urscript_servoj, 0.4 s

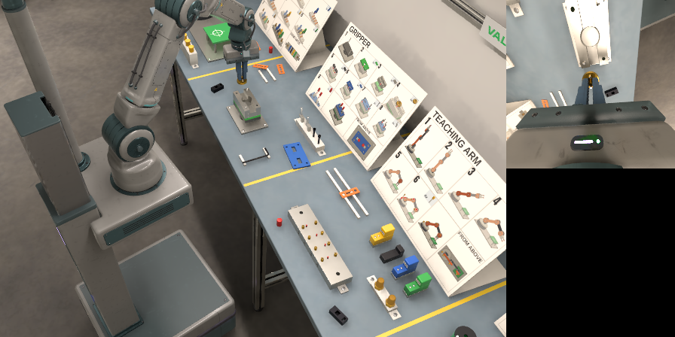R joints -2 28 20 103 -12 50 -44, 537 153 128, 1 1 -100, -95 31 -1, 7. Torso joints 526. Base. Camera -222 -993 1160, 39 55 -74, 82 -58 0
servoj([-0.0341, 0.4934, 0.3541, 1.7998, -0.2085, 0.8714, -0.7746])
rq_move(239)
set_torso([0.526])
set_base([0.000, 0.000, 0.0000])

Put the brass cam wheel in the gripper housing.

servoj([0.1223, 0.4143, 0.3793, 1.9513, -0.2037, 0.8062, -1.0245])
rq_move(254)
set_base([0.000, 0.000, 0.0002])
